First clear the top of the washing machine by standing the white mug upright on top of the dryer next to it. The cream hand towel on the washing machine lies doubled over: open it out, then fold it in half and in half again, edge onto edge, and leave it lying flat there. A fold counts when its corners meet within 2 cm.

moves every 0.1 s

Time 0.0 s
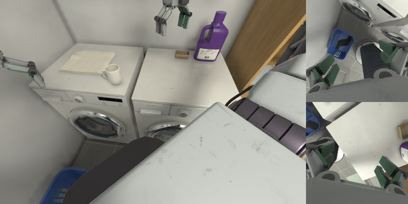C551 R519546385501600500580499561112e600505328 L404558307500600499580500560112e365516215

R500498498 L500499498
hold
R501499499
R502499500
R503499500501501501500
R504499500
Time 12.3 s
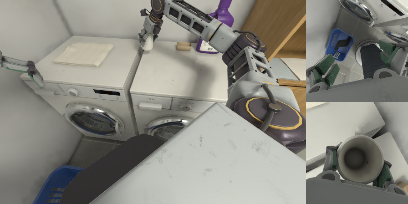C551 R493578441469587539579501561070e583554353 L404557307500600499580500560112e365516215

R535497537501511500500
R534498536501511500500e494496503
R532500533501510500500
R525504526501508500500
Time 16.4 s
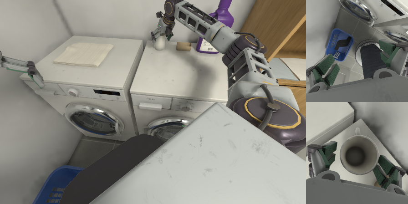C551 R514584459477586545589501545105e584554352 L404558307500600499580500560112e365516215

R504459480
R499462476500500500489
R487472471501499500500
R476482466501499500494
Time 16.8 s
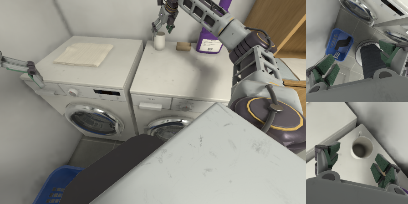C551 R512569449476586546589500545094e588551350 L404558307500600499580500560112e365516215

R467488463502499501500
R463492461502499501493e499497501
R461494459502498501500
R461493460502498501496
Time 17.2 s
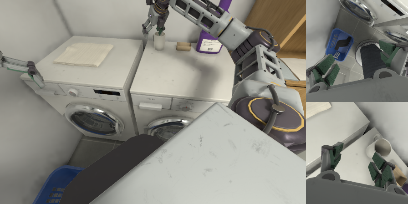C551 R497565433475584548588500547081e589550350 L404558307500600499580500560112e365516215

R461495464502498502500
R459498469502498502500
R455503479502498501500
R451507490502497501495
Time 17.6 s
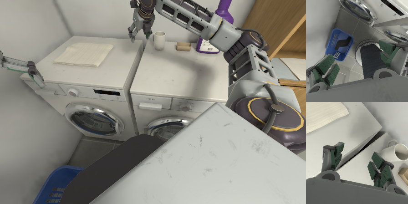C551 R479565421472581551587500549077e582552354 L404558307500600499580500560112e365516216

R449510497503496502500
R448511501503496502500e463505511
R448512502503496502497e460504510
R448511502503497502494e458506508
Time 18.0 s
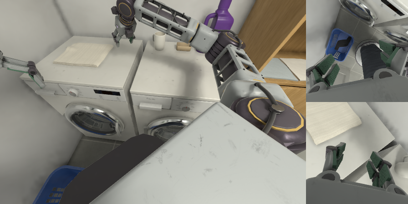C551 R456571421467579552584500554069e566554359 L404558307500600499580500560112e366516215

R448512502503497503500e458505506
R448511502504496503500e457505504
R448511503504496502500
R448512502503496502495
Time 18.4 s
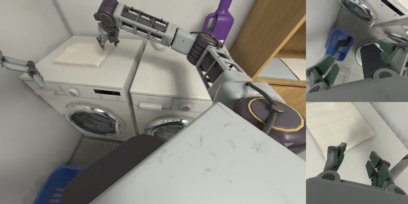C551 R433577423462576553581500558066e547556361 L404557307500600499580500560112e366516215

R449511502503496503500
R449511503504497503500
R451511503504497502500
R455510502503497502500
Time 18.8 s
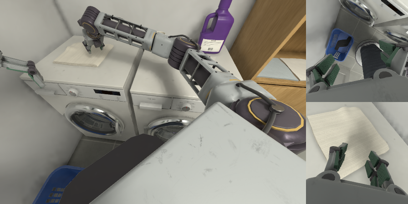C551 R410583424458573554578500562061e528558358 L404558307500600499580500560112e366516215

R467507502503498502500
R479504501502498502500e477498493
R491500501
hold
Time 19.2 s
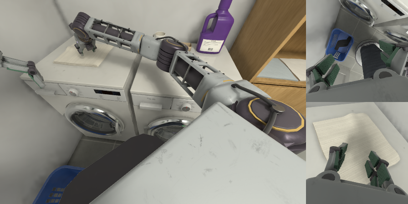C551 R399586425455571554577500564061e518558355 L404558307500600499580500560112e366516215

R502499500501500500500
hold
hold
hold
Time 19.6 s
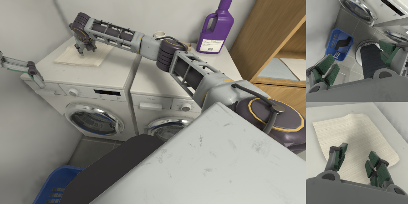C551 R400586425455571554577500564061e518558355 L404558307501600499580500560112e366516215

hold
R502498500
R503498501
hold
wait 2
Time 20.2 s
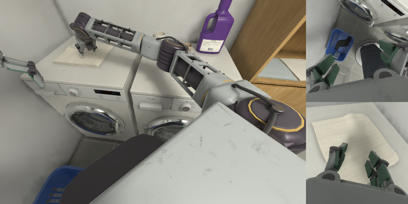C551 R400586426455571554577500564061e518558355 L404558307500600499580500560112e366516215

R501501498
R501505498
R501510499
R501514499
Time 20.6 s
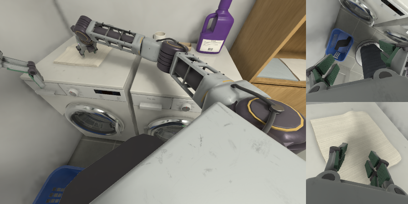C551 R400589426455571554577500564061e518559355 L404558307500600499580500560112e366516215

R501516499
R501515499
R501510499500500501500
R501506498500500501497
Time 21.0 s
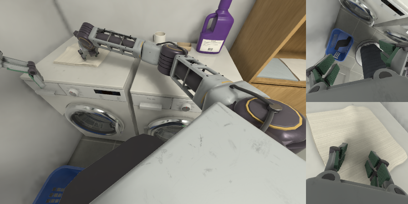C551 R400594426454570555577500564061e519562355 L404558307500600499580500560112e366516215

R501506498
R501506499
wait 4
R501505499
R501504499
R503503497
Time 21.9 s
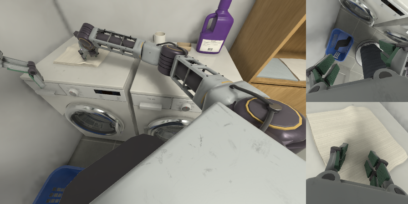C551 R400594426454570555577500564059e519563355 L404558307500600499580500560112e366516216

R508503494
R515503490
R522502485499500499500
R527502481
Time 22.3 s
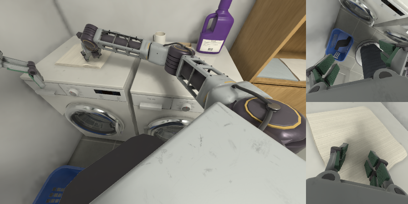C551 R407594421454570555577500564058e526564357 L404558307501600499580500560112e366516215

R530503478
R531502478
R531502478
R530503478
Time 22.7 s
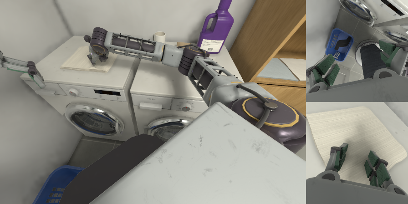C551 R419594411454570555577500564058e542567359 L404558307501600499580500560112e366516215

R530503478
R530502478
R530502478
R530503478
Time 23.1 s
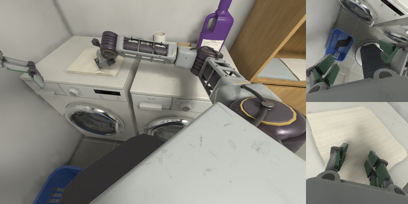C551 R431594402454570555577500564058e555568359 L404558307501600499580500560112e366516216

R531502478
R530502478
R530502478
R529502478
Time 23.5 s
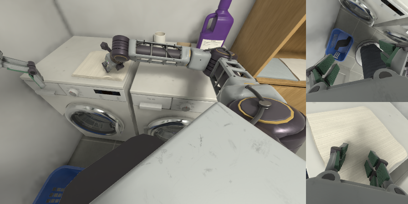C551 R444594393454570555577500564058e568567357 L404558307501600499580500560112e366516216

R528502479
R524502482
R517502487
R510502492
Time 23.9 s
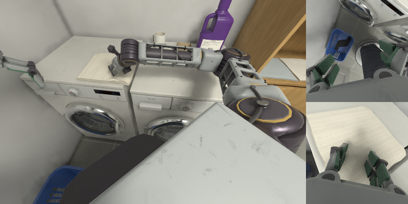C551 R452594387454570555577500564058e578566354 L404558307500600499580500560112e365516216

R505502496
hold
R501501498499500499500
hold
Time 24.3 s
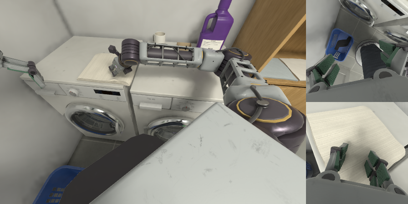C551 R453594386454570555577500564058e579566354 L404558307500600499580500560112e365516216

hold
R501502499
hold
L501499499
L503500500500499498500
L505502502500498497500
L507503503500498495500
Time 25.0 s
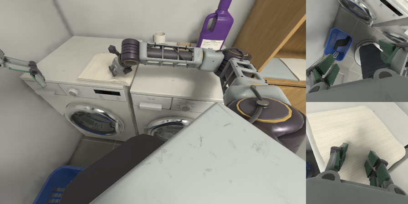C551 R453594386454570555577500564058e579566354 L405558308503600499579498562112e365516216

L509503504500498494500
L511504505500496492500
L514504506500495491500
L516505506499495490500
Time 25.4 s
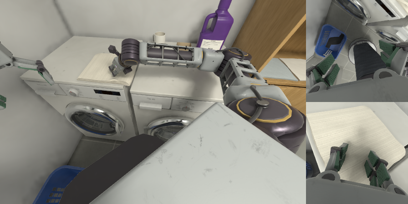C551 R453594386454570555577500564059e579566354 L410560310514599499575490566112e365519218

L518505508499494488500e500506507
L519505509499493487500
L521504510498492485500
L522503511498491484500
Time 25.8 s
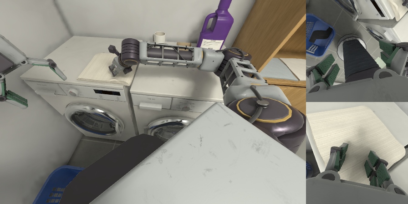C551 R453594386454570555577500564058e579566354 L418563314533594499564478574112e365522221

L523502513497489483500e499512509
L524500514496488481500e500511510
L524499516496488480500
L523497518495486479500
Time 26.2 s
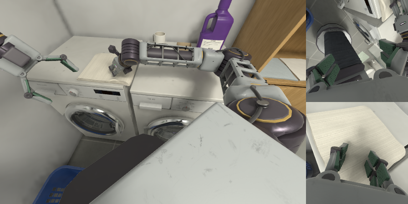C551 R453594386454570555577500564059e579566354 L429564321557582501543469585112e364528225

L522495520493485478500
L521493522492484477500e500518510
L520491524491483476500e501517511
L517488526489482475500e501518510
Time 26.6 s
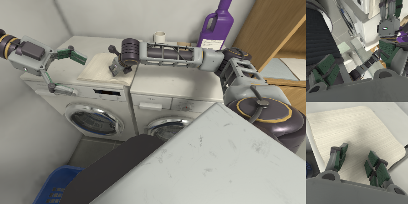C551 R453594386454570555577500564058e579566354 L438561331580559509510472595112e364535229

L514484528488481474500
L511479530488480474500
L507476530487480474500
L503473529487481475500
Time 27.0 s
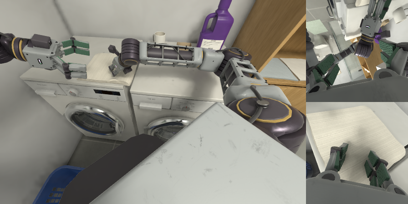C551 R453594386454570555577500564059e579566353 L443553344592529525475494597112e365543232

L500472528487481475500e500510501
L496471527487481475500
L493471526486482475500
L489473525485483475500
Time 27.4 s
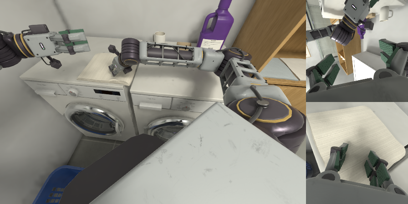C551 R453594386454570555577500564058e579566354 L442541357588504547454528584112e365546232

L486476524484484474500
L482478523484484473500
L479482523483485473500
L476487522482485473500
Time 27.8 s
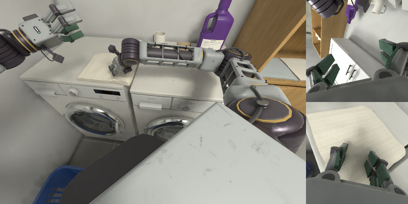C551 R453594386454570555577500564058e579566354 L434533368573487567456566561112e365549233

L475490520482486472500
L474495518482486472500
L473500517482487472500
L472504515482487471500
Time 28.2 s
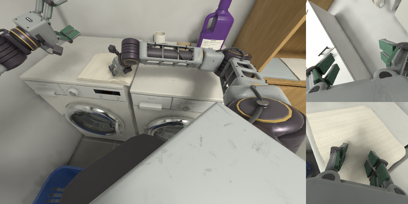C551 R453594386454570555577500564058e579566353 L423531377551483585481593530112e364552232

L473510512482487472500
L475513510482488472500
L476516507482489473500
L478520505482489473500
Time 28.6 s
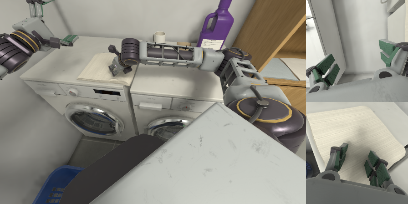C551 R453594386454570555577500564059e579566353 L412538382529492595519598502112e365556232

L480523502482489474500
L483526500482489475500
L485525498483490476500
L489526496483490477500
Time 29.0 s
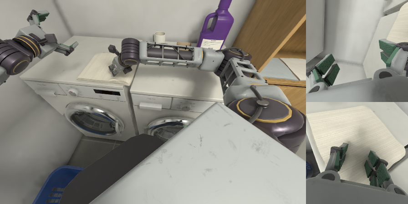C551 R453594386454570555577500564058e579566353 L404549383514511598556581483112e365559232

L491525494483490479500
L493524493484491480500
L494522492485491482500
L496519491485491483500
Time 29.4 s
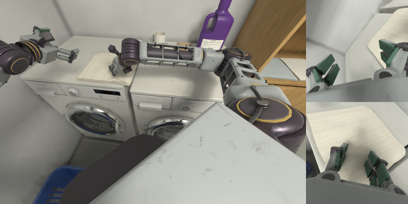C551 R453594386454570555577500564058e579566353 L400560380506532595581554476112e365561232

L498516491486492485500
L499514491487493487500
L500511490488494488500
L500508490488494489500e503501506
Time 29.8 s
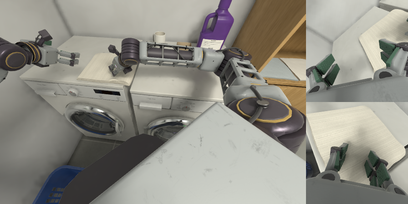C551 R453594386454570555577500564058e579566353 L400567376505549587592531477112e366561233

L501507490489494490500e504501508
L502506490490495491500e503500506
L502504490491496493500e502499504
L502504491491497493500e503499507
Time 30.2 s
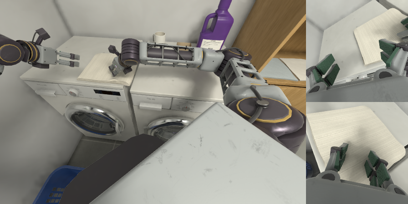C551 R453594386454570555577500564058e579566353 L400571372506561579597515481112e366561234

L503502492492497494500e503498507
L503501492493497495500e502499504
L503501492494498496500e502500504
L503501493494498496500
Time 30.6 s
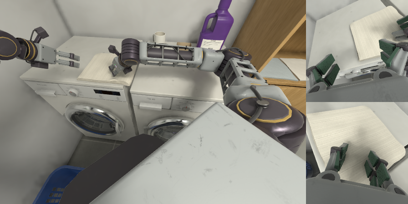C551 R453594386454570555577500564058e579566353 L401572369508569572599505484112e367561236

L503501494495499496500
L502500495497499497500
L501500496498499499500
L500499497498500499500
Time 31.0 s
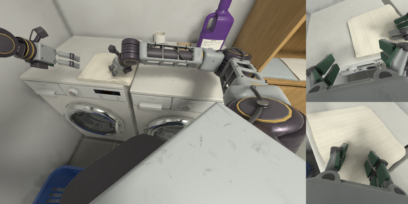C551 R453594386454570555577500564058e579566353 L402573367510573568599500486112e367560236

hold
hold
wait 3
L501497498
hold
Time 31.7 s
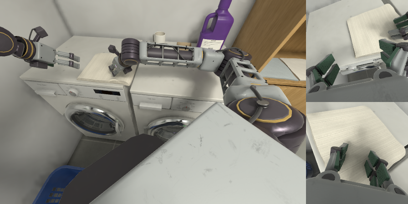C551 R453594386454570555577500564058e579566353 L402572367510573567599499486112e367560236

hold
hold
R499495499
R495487500500500499503 L500499499500499500495
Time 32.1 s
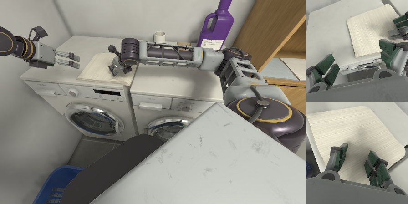C551 R453593386454570554577500564058e578566354 L403572367510573567599499486112e367560236

R489478503500501500500 L500499500
R483472508500503500500 L500500501500500500487
R477476517501507500500e464495511 L500503503
R473486527501512500504 L501506506500500500490
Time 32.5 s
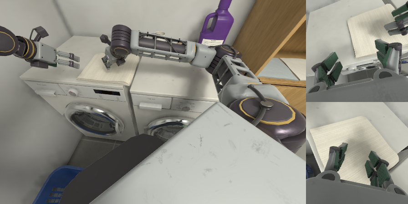C551 R446584391457570557580500560062e568564357 L402573368510573567599499486098e368560237

R470494535501515500500 L502508510
R468499540502517500500 L502509512501500500491
R468501540502517500500 L502509511
R470501538502516501503e446496499 L502509510500500501491
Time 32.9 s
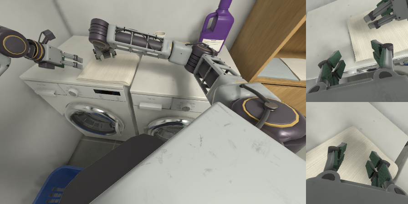C551 R432583408473570566592499539066e546565359 L403578373510573567599499486082e370562240

R473499535503515501500 L502507509
R477499531503514501500 L502505508
R478500528502512501500 L502506507501500500496
R481500525502511500500 L501505506
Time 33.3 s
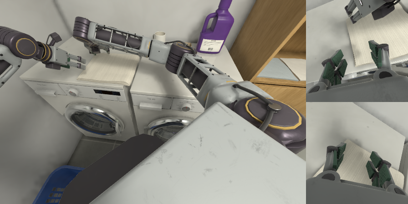C551 R421584423487569571598499519069e525562357 L404582377510573567599500486070e372563244

R484499521502509500500 L501504505
R485499520502508501500 L501503505
R486499519502508501500 L501504505
R487499517501508500500 L501503504
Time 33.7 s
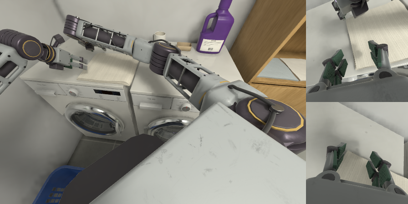C551 R414585432497568573600499506069e509559351 L404584380510573568599500486070e374564246

R490499513501506500500 L501502503
hold
R501498500 L502499499
hold
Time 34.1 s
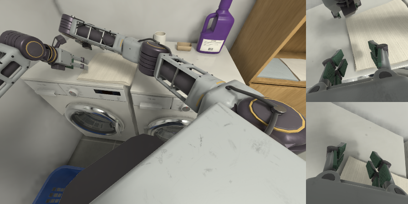C551 R412585436501568574600499500069e501556347 L405585381510573568599500486070e375564246

hold
hold
hold
R500499498
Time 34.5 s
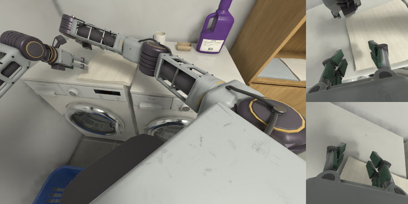C551 R412585436500568574600499500069e501556347 L405585381510573568599500486070e375564246

hold
hold
hold
R502500498 L501501499
R502503498 L501504498
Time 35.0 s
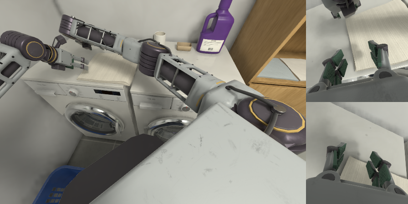C551 R411586436500567574600499500069e501557347 L405585381510573568599500486070e375564246

R503507498 L501509497
R503510497 L501512497
R503511496501501500500 L502513497
R503510496 L502512497
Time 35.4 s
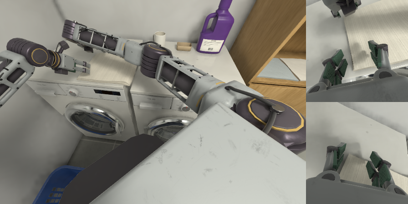C551 R412590435501567574600499500069e502559347 L405591380510573568599500486070e375567245

R503507497 L502510497
R502504498e499499498 L501506498
R501501498500500501500
hold
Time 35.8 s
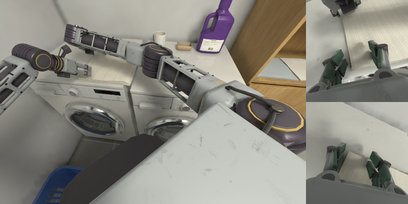C551 R413593434501567575600499499069e504560348 L406594380510573568599500486070e374569244

hold
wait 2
R501499499 L501499499
L501500499
R502499499
